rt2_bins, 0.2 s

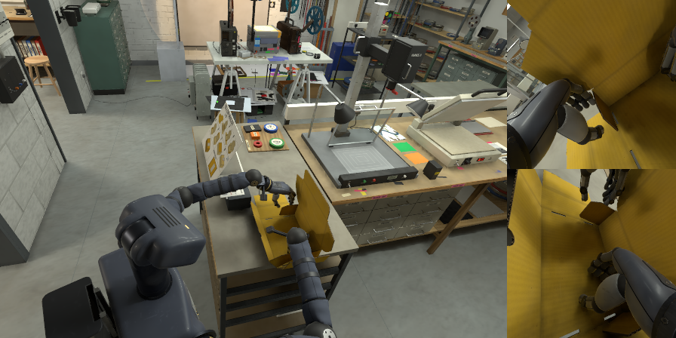R 598 70 878, 0 0 -100, 81 59 0, 44, tips 15 17 125, 21 76 125, 4 77 125, -12 76 122, -28 79 110. L 691 242 931, 26 -12 -96, -87 39 -28, 42, tips 15 -18 124, 21 -74 125, 4 -76 125, -12 -76 122, -27 -78 109. Base. Camera 12 -384 1860, 47 62 -63, 83 -56 8

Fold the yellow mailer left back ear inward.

0 128 128 128 128 128 128 132 128 128 128 128 128 128 128 128 128 128 128 128 128 128 128 127 126 128 127 126 128 142 128 128 128 128 128 128 128 128 128 128 128 128 128 128 128 128 128 128
